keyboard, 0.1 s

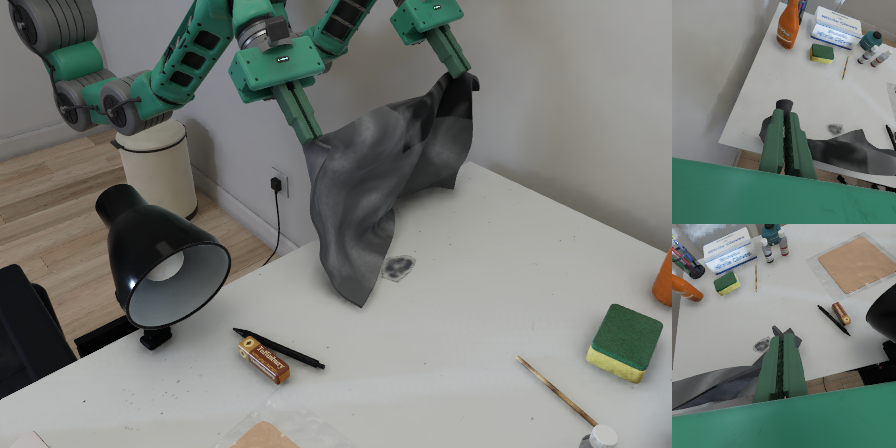R -26 337 644, 45 67 -60, -80 0 -60, 3. L 206 325 852, 52 67 -53, -71 0 -70, 5. Base. Camera 1290, 0 58 81, 100 0 0

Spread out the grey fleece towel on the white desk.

R> a14 r14 w9 l1 L> a10 r11 w10 l1 z2
